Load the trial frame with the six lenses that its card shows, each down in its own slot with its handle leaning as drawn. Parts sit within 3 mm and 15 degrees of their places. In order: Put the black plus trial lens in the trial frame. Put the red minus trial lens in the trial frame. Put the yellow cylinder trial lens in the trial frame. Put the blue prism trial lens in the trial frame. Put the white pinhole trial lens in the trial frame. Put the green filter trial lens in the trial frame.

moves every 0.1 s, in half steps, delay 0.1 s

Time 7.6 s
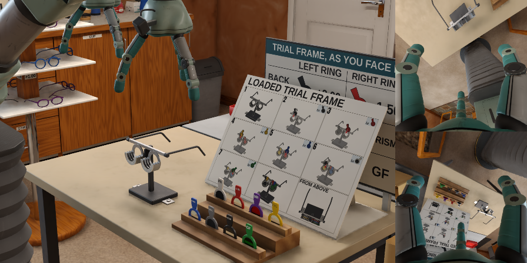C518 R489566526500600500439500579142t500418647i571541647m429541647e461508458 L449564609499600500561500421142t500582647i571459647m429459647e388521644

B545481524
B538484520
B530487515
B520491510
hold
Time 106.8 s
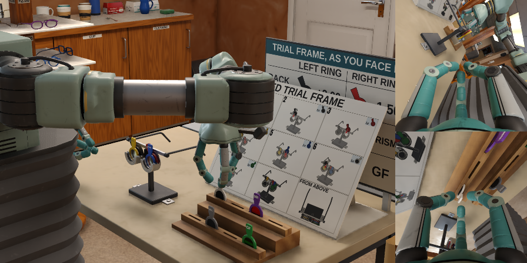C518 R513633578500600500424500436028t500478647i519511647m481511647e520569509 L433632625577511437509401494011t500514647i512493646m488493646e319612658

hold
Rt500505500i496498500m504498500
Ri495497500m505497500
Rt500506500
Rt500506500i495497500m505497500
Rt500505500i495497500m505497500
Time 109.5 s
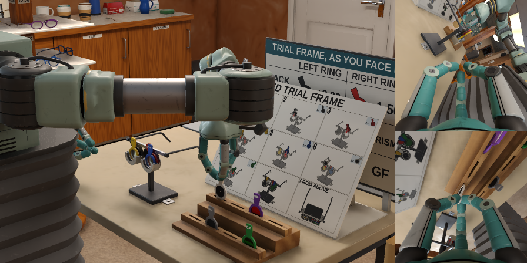C518 R513631578500600500424500436000t500490646i506504645m494504645e520567508 L433632625577511437509401494011t500514647i512493646m488493646e319612658

R499498497
Ri490489492m510489492
R499496497
R499490497
R499480497
R499474497
R497472497t500514492i491489492m509489492
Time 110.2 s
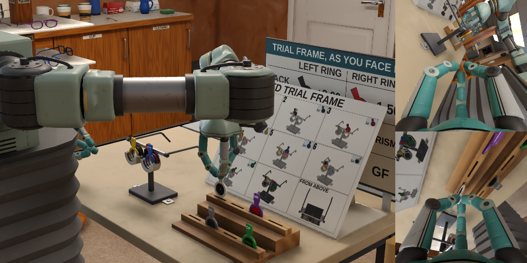C518 R513629578500600500424500436000t500490646i506504645m494504645e520566508 L433632625577511437509401494011t500514647i512493646m488493646e319612658

R497472497
R496472499
R488472498502498501500
R478472496506498502500t500515492i492489493m508489493
R465470496508498503500
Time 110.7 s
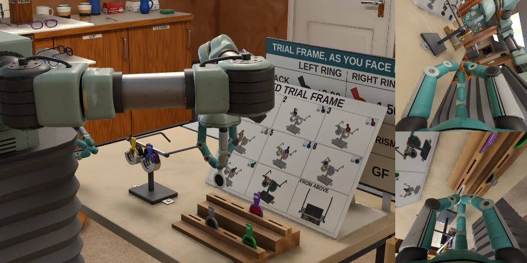C518 R512624578499600501424500435000t500490646i506504645m494504645e520563508 L433632625577511437509401494011t500514647i512493646m488493646e319612658

R459468496509500503500
R451466499511500504500
R448466502513500505500
R445468505512498507500
R442474508512498507500
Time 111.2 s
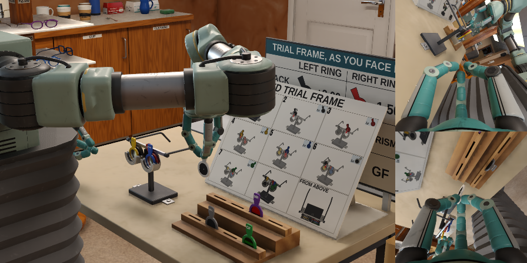C518 R502616579496600509424503435000t500490646i506504645m494504645e520562505 L433632625577511437509401494011t500514647i512493646m488493646e319612658

R438478511514498509500i493489493m507488493
R432482516517500513500
R428486516518500515500
R427488520518500515500
R429490525518500515500
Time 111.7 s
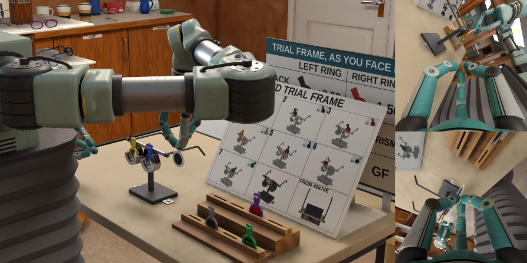C518 R487613583488597520424504435000t500490647i506503645m494504645e520566506 L433632625577511437509401494011t500514647i512493646m488493646e319612658

R432492533518500515500
R438496541518500515500t500516491i494489494m506488494
R444498548516500514500
R450500550514500514500
R454502549515500512500
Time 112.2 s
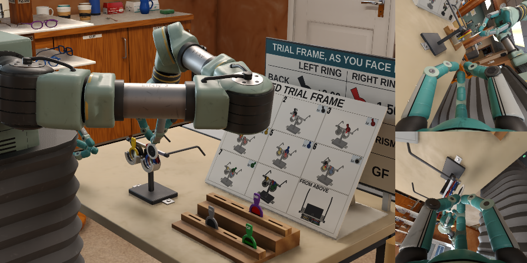C518 R475612591479593531424504435000t500490646i506503645m494504645e520571511 L433632625577511437509401494011t500514647i512493646m488493646e319612658

R457504548515500512500
R460506545514500509500
R465506543512500509500
R470508540510500508500
R477512538508500507500
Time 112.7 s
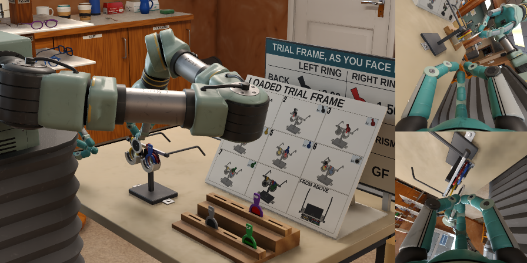C518 R467614601472588539424505436000t500490646i506503645m494503645e518578519 L433632626577511437509401494011t500514647i512493646m488493646e319612658

R484514532
R492510523504500501500
hold
hold
R500498496502500501500
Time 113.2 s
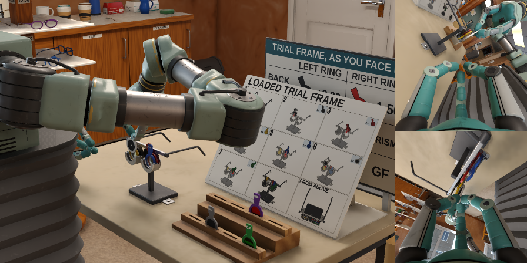C518 R464616607470586542424504436000t500490646i506503645m494503645e517582524 L433632626577511437509401494011t500514647i512493646m488493646e319612658

R500498496
hold
hold
R501500498
R501502498
R501504498
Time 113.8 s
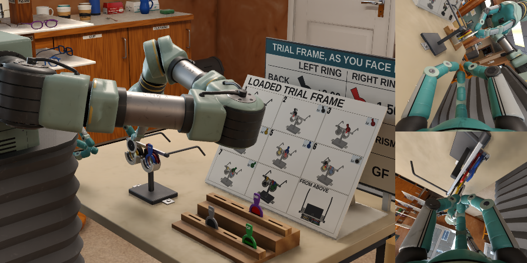C518 R464616607470585542424505436000t500490646i506503645m494503645e517582524 L433632626577511437509401494011t500514647i512493646m488493646e319612658

R499504497
R501506496
R501506496t500517490i494489495
R501508498502500501500
R499506497
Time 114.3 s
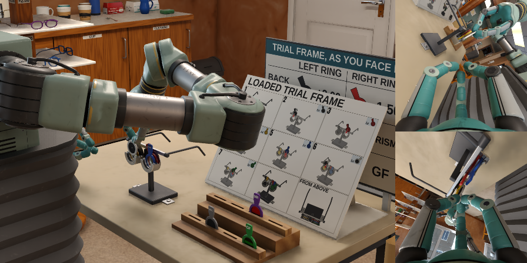C518 R464618607470585542424505436000t500490646i506503646m494504646e517583523 L433632626577511437509401494011t500514647i512493646m488493646e319612658

R499506497
R499506497
R499506497
R499504497
R499502497
